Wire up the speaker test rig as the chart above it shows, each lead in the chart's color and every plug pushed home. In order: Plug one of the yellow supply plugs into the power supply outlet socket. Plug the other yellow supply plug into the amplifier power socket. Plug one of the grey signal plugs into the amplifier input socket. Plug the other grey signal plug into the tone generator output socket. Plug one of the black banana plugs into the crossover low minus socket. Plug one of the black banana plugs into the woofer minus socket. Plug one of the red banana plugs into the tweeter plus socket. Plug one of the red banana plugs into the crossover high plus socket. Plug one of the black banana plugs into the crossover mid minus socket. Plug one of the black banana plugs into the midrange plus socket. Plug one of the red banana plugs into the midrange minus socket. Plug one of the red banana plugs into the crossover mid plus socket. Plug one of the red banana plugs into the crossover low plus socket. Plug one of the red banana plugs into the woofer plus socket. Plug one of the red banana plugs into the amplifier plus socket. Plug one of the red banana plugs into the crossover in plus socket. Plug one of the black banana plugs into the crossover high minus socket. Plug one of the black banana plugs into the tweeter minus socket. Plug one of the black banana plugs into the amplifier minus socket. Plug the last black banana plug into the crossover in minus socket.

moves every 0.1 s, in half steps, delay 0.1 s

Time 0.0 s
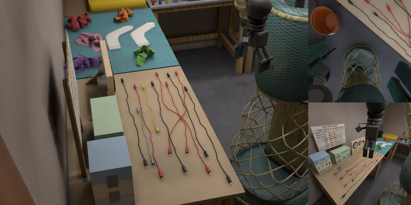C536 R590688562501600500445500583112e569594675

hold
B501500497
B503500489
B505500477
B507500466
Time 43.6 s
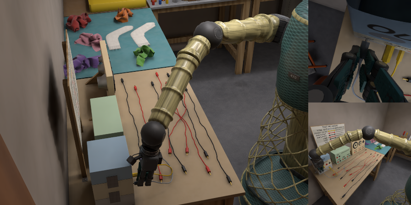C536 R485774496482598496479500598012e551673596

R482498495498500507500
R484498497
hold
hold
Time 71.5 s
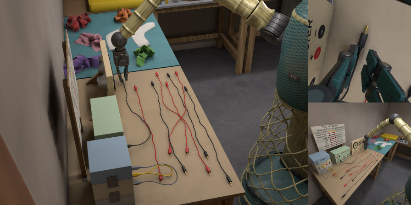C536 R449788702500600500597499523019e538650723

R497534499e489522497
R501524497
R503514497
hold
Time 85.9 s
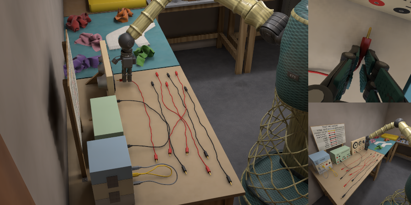C536 R454789701493600498480500598013e546661748

R485496492
R493496492
hold
hold
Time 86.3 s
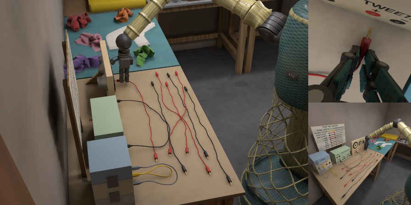C536 R451789701493600498479500598013e545661745

hold
hold
hold
hold
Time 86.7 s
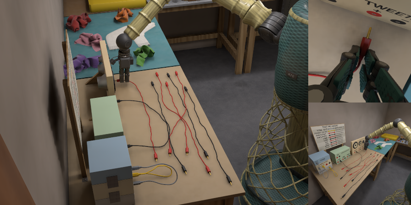C536 R451789700493600498479500598013e545660745

R503500497
hold
R502502499
hold
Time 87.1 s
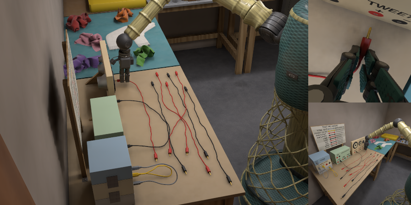C536 R452788700493600499479500598013e545660745

hold
hold
hold
hold
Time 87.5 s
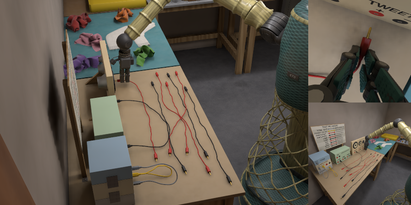C536 R452788700493600499479500598013e545661745

hold
hold
hold
hold
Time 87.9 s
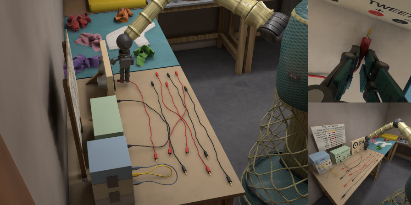C536 R452789700493600499479500598013e544662746

hold
hold
hold
hold
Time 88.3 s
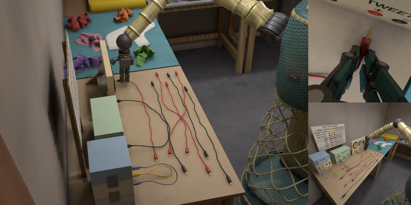C536 R452789700493600498480500598013e544662746

hold
hold
hold
hold
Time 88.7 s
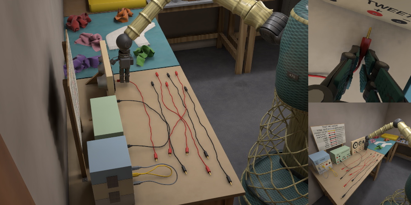C536 R451789700493600498480500598013e544662746

R496496493
R487496492
R485498492
R486500494
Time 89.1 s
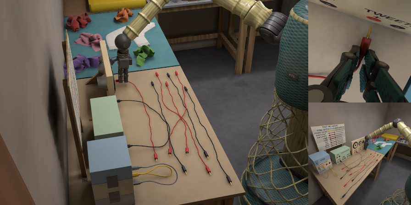C536 R449789699493600499479500598013e544661744

R486498494
R486498494e491522499
R491498497499500509500
R493496498497500518500
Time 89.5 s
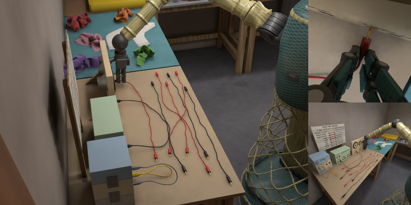C536 R446789699493600499480500598013e542663742

R494494496496500520500
R496494495496500520500
hold
R499494498
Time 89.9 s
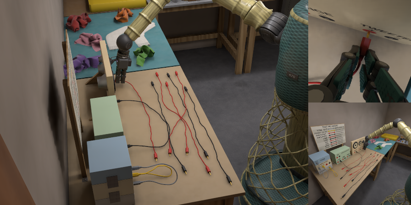C536 R446789699481598497480500598013e544661744

R499496498
hold
R497496499499500504500
R492496496
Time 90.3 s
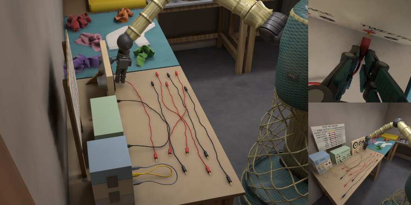C536 R446789699481598496480500598013e544660744

R488498495498500507500
R486498494
R484498495498498507500
R479498494498498507500e496518506
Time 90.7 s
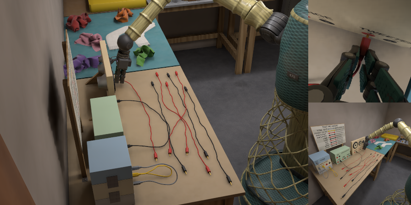C536 R445789698479598496480500598013e544661744

R477498493499500509500e494514502
R477498493
R479498492
hold
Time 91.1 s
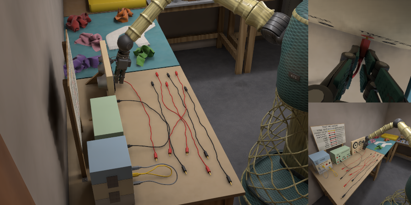C536 R443789698476597496481499598013e544662745

R486496494497498505500
hold
R494494494
R499494496501500502500
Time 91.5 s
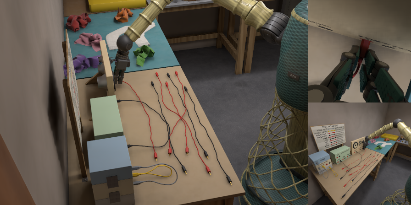C536 R442789698476597495480500598013e544663745

R501496496500500500512
R503496495
hold
hold
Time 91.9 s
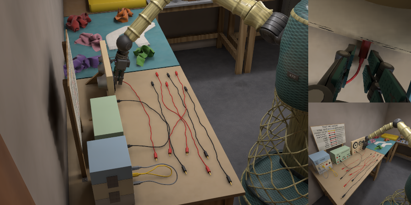C536 R442789697476597495480500598025e544662744

R504496499
R508490498
R515482495
R527474487502498499500
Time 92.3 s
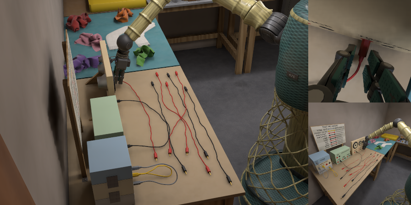C536 R443788698476597495480500598025e544661745

R538468473503494495515
R552468452503488489500e505492503
R560472431505482482500e496500495
R564474410509476474500e481502473
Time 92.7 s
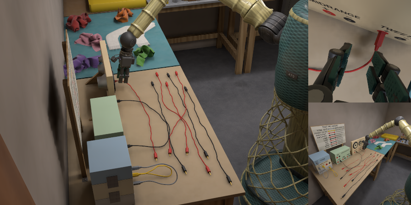C536 R451782691481598495474500597040e547654744

R565480395510470472500e470502453
R562484386508466479500e471500448
R559486382505464488500e474500452
R553488382503460495500e477498453
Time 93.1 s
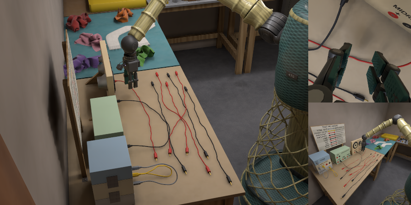C536 R465777669497600500453499588040e543650734

R547492384499458498500e478498450
R541496384497458499500e477500447
R537496385497456497500e477500440
R534498388497456497500e477500434
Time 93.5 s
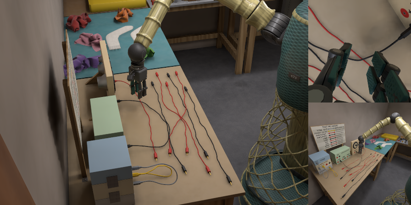C536 R476774642498600500427499569040e539648721

R536496382497456499500e477500430
R536492375498456501500e478500425
R536492375500456500500e478504419
R532496376500458500500e480508416
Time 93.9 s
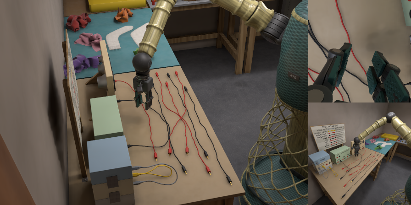C536 R483774617499600500409500541040e534647705

R528500378498460501500e483510413
R528502376497462499500e484514411
R527502374497464499500e487518407
R523506375498466501500e489522405
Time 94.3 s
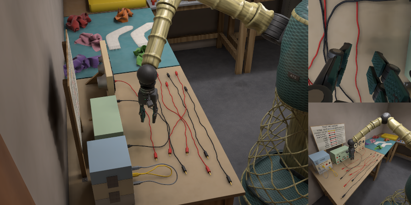C536 R490774590500600500401500512040e530649685

R520510378498470501500e490528402
R515520390498474501500e492532408
R512528406498480501500e493536420
R506530441498490501500
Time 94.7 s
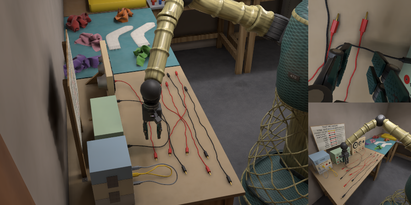C536 R494777565500600500400500491040e528654664

R502528474
R498518492
R499506496
hold
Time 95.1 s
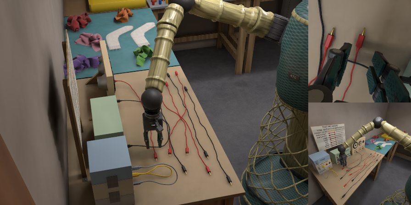C536 R494782559500600499401500488040e527659656

R503498501
hold
hold
hold
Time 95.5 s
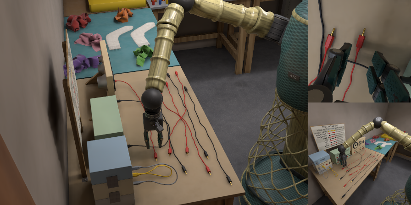C536 R494782559500600499401500488040e527659656

hold
hold
R503512501506500500479
R504524501511500501500
R508534498513500502500
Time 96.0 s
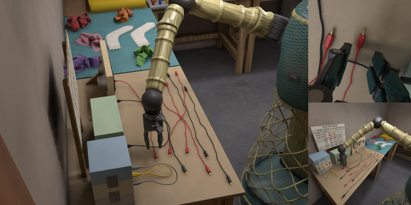C536 R494784560500600501401500488035e527659654

R506536500513502502500
R504536501509502501500
R501534502e496522487
R501526502e495518497
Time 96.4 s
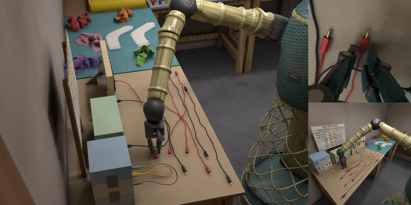C536 R495792560499600509401500489019e528662646

R501516502e496510501
R502506499
R502502499
hold
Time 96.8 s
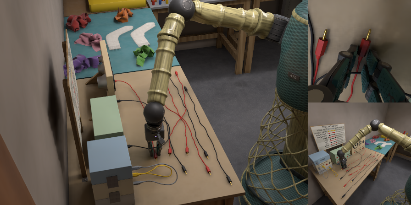C536 R495795560499600509401500489019e527665646

R500502500500500500481
hold
hold
hold
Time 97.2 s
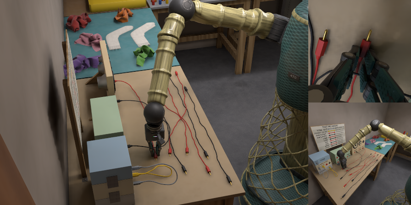C536 R495795560499600509401500489013e527665646

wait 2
R501484502
R500468506
R500454513500512500500
R500448521498526501500
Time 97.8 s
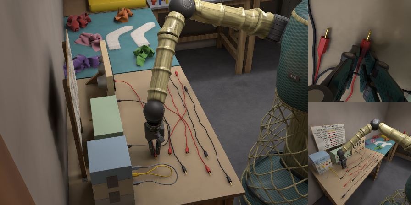C536 R495792560499600509401500489013e528663647

R500450538496540499500e505460549
R501456554492550501500e504458566
R497472562492554501500
R495486563492556502500
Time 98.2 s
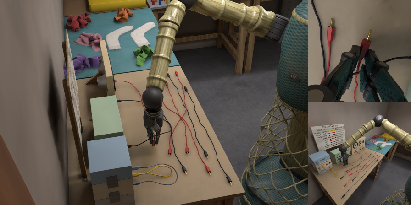C536 R495781568500600505401500517013e529653657

R492496559494554502500
R490502560494554502500e509476541
R487506559497556503500e508480533
R482510556499556503500
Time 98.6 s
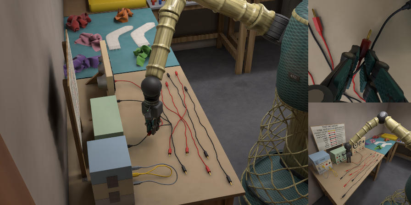C536 R493780582500600500417500556013e531647667

R477514553500554500500
R470516551500554500500
R460520551501554502500
R451522545501552502500e494510502
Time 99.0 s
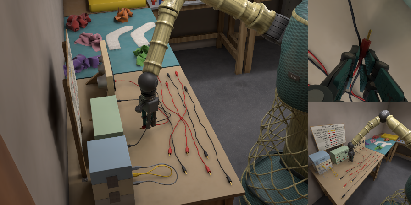C536 R488783594499600499447500585013e533644671

R450520528501540502500
R450516516500530500500
R459508503500516500500
R470502497
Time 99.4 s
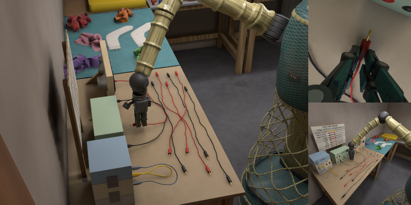C536 R477788601499600500477500597013e531647671

R482500497
hold
hold
hold
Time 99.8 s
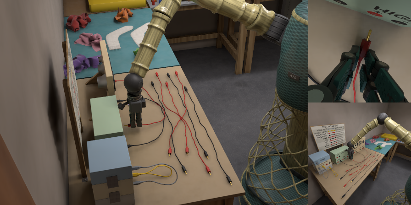C536 R473788601499600500479500598013e530650670

hold
hold
R500498500
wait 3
R492504496
R484508495499500503500
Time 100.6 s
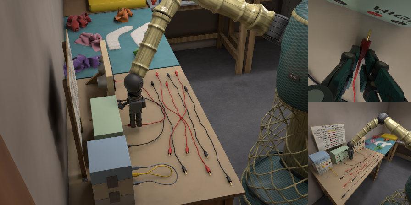C536 R472788601499600500479500598013e530650670

R479506494
R480500496
R484498497
R486498496501500502500
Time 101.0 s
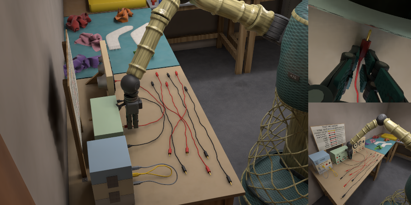C536 R468789600498600499479500598013e528652669

R491496497499500509500
R495494497497500516500
R496492499495500518500e514472491
R496488499497500518500e514472491
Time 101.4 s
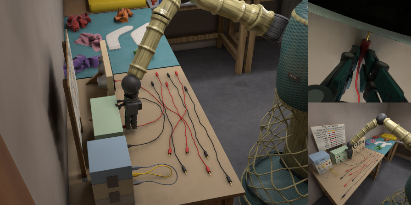C536 R466790599492600498478500598013e529651667

R496492499498500513500e512480490
hold
hold
R497496499
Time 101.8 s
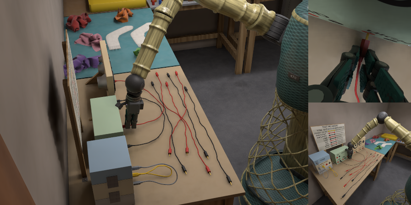C536 R466789599486599497478500598013e531648666

hold
R493496498499500503500
R488496495497500505500
R484498495498500507500
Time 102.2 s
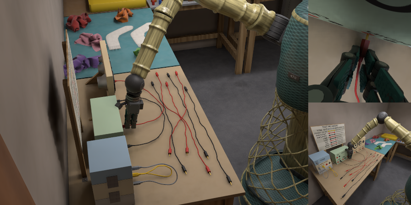C536 R465789599485599497478500598013e531648666

R484498497500500506500
R482498495500500506500
R480498496498500507500
R484498497498500507500
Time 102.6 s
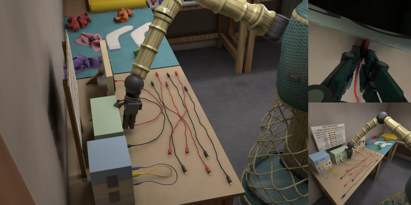C536 R463789598482598496478500598012e531648665

hold
hold
R493498498499500503500
R500498500500500500513
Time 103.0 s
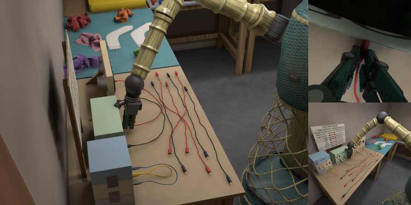C536 R463789598482598496478500598012e531648664

hold
hold
hold
R504496499
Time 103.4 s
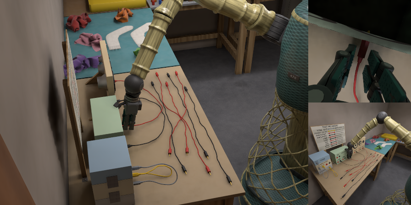C536 R463789599482598496478500598025e531647664

R512486498
R522474497500498500515
R539466490501490497500
R555466480502480493500e511476522
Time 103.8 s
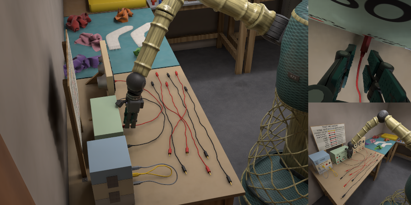C536 R467785598482598496477500597029e533644665

R568468464505466488500e502490527
R578472450507454483500e496502520
R577476440509448482500e493512504
R572480435510444484500e493516490
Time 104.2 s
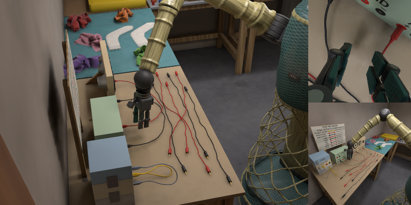C536 R482778590492600496451500587040e534641669

R565484435507444489500e493514479
R559488435504444494500e497510476
R557492436503442497500e496512474
R553492435501444497500e498512473
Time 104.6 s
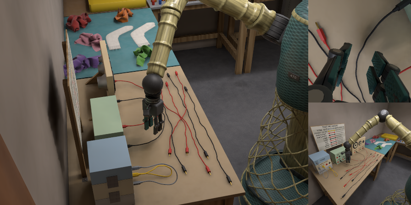C536 R495775576499600499419499559040e533643664

R552492433499444498500e498512469
R551494431500444500500e497514465
R552496427500444500500e498516461
R555500424499446498500e500520454
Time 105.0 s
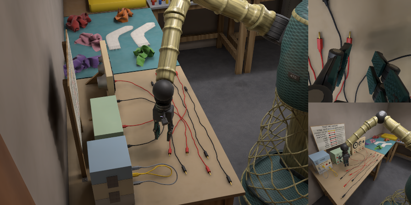C536 R507774561499600499402499519040e533646657

R556506419499448498500e502522447
R556512419500450500500e502526441
R550522432500460500500
R537528450498474501500
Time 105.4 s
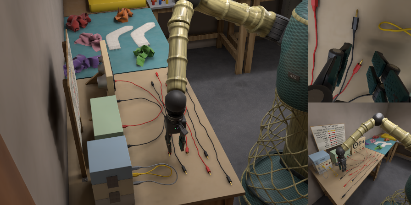C536 R519776544500600500402500480040e533651645

R521530472498486501500
R511530488
R503518497
R502506499
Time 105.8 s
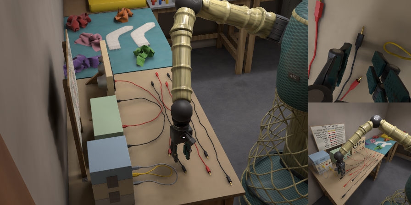C536 R523782538500600499404500471040e534655637

hold
hold
R503512501500500500482
R506524504
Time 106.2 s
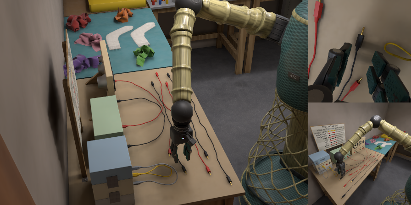C536 R523782538500600499404500472040e534655637

R508534506502500499500e494520494
R508538504
R504538501
R502534499
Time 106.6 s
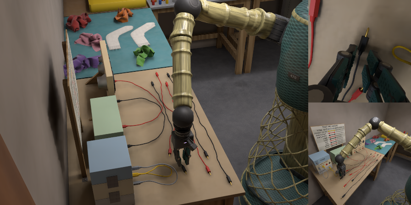C536 R524790539500600500404500472022e533659635

R500526500
R500516500
R500506500
hold
